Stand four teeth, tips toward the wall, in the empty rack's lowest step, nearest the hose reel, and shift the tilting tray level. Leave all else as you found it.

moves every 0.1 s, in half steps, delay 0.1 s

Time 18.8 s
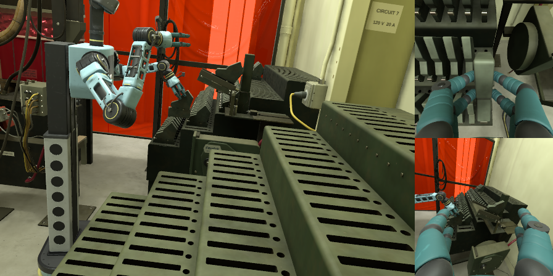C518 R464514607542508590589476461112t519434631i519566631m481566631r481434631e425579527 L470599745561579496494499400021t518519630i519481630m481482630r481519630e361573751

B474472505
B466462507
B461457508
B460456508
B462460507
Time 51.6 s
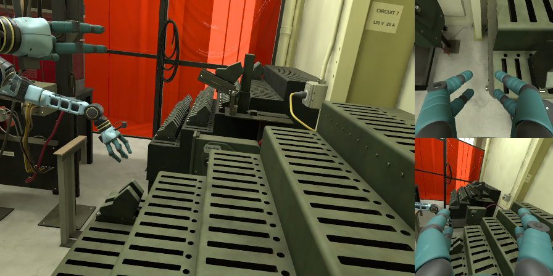C518 R433514419543507590589476460112t519434631i519566631m481566631r481434631e394579341 L423635572559581497494501400036t519526631i519473631m481474631r481526631e317573562

B511546500
B512550500
B513554500
B514557500
B515560500
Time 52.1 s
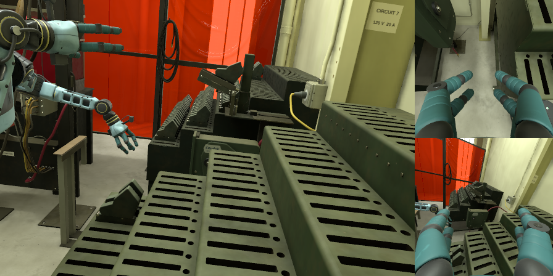C518 R435514446543507590589476460112t519434631i519566631m481566631r481434631e397579368 L425635599559581497494500400036t519526631i519473631m481474631r481526631e320573589

B516563500
B517566500
L497500501 B517568500
B517570500
B517571500
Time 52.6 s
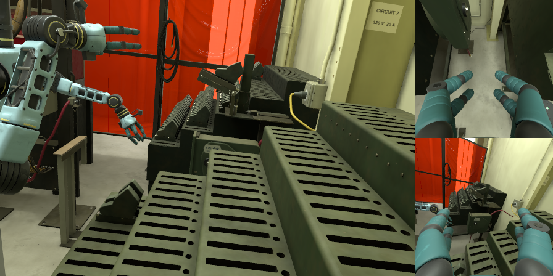C518 R439514481543507590589476460112t519434631i519566631m481566631r481434631e400579402 L429636634559581497494500400036t519526631i519473631m481474631r481526631e323573624

B517572501
B518572501
B518573500
B518573500
B518572500
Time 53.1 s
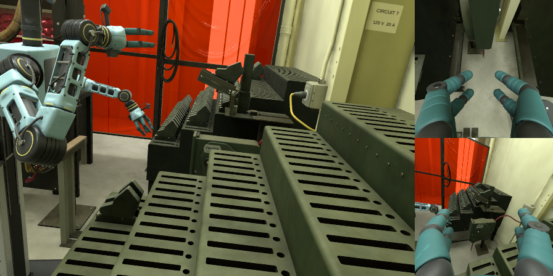C518 R442514520542507590589476460112t519434631i519566631m481566631r481434631e403579441 L432636672559581497494500400036t519526631i519473631m481474631r481526631e326573662

B518571500
B517570500
B517568500
B516566500
B516564500
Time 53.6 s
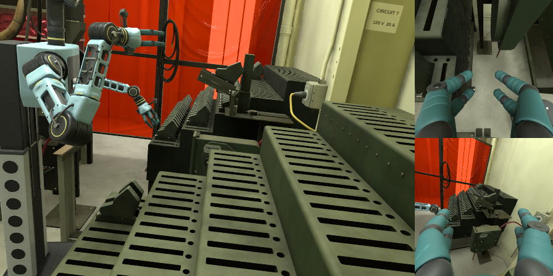C518 R446514560542507590589476460112t519434631i519566631m481566631r481434631e407579477 L436636712559581497494500400036t519526631i519473631m481474631r481526631e329573698

B515561500
B514558500
B513554500
B512550500
B512546500
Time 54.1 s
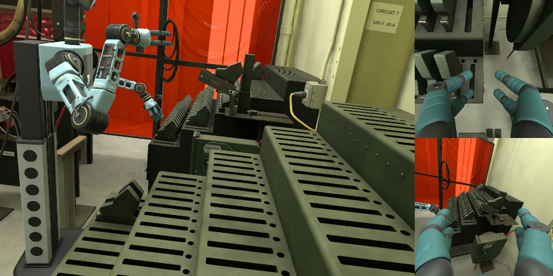C518 R448514586542507590589476460112t519434631i519566631m481566631r481434631e410579507 L438636739559581497494500400036t519526631i519473631m481474631r481526631e332573728

B511543500
B509538500
B508533500
B507528500
B506523500
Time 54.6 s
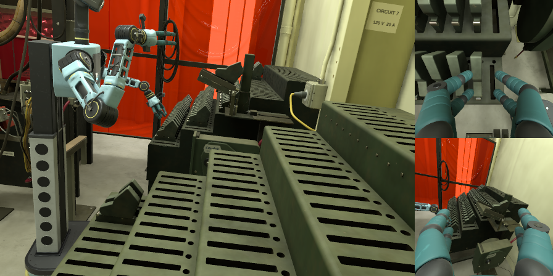C518 R450514606542507590589476460112t519434631i519566631m481566631r481434631e411579526 L440636758559581497494500400036t519526631i519473631m481474631r481526631e334573748

B504518500
B503513500
B502507500
hold
hold
